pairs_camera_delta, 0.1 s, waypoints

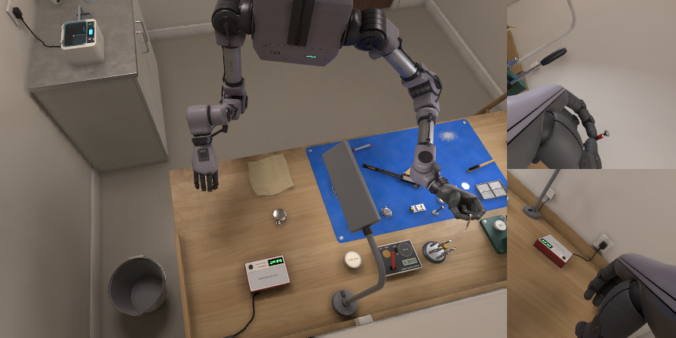R -142 43 1120, -5 69 72, 23 71 -66, 30, tips 15 24 124, 22 69 125, 5 69 125, -13 70 122, -33 71 109. L 655 157 1003, -16 77 -62, -98 -8 16, 0, tips 15 -38 108, 21 -52 109, 5 -45 63, -12 -43 56, -28 -40 51. Base. Camera 1178, 2 -48 -88

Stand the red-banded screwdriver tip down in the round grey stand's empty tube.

R: position x=+0 y=+0 z=+0 rotation rx=+0.2 ry=+0.2 rz=+0.1 grip=+1 thumb thumb_x=+0 thumb_y=+0 thumb_z=+0 index index_x=+0 index_y=-1 index_z=+0 middle middle_x=+0 middle_y=-1 middle_z=-1 ring ring_x=+0 ring_y=+0 ring_z=+0 little little_x=+0 little_y=+0 little_z=+0 | L: position x=+4 y=+2 z=+11 rotation rx=-2.2 ry=-12.0 rz=-6.9 thumb thumb_x=+1 thumb_y=-5 thumb_z=-2 index index_x=-1 index_y=+5 index_z=-3 middle middle_x=+0 middle_y=+0 middle_z=+0 ring ring_x=+0 ring_y=+2 ring_z=+1 little little_x=+0 little_y=+0 little_z=+0 | base forward=+0 left=+0 turn_left=+0.0
